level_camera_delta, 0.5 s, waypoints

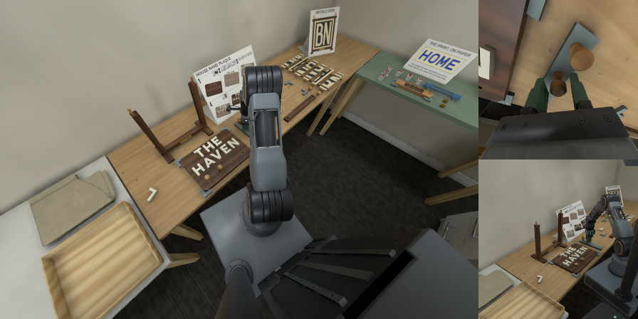R 39 694 628, 0 100 0, 11 0 99, 39. Base. Head -31 60. Camera 1497, 0 87 50, 100 0 0

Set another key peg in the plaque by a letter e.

R500500500500500500461 B500500500
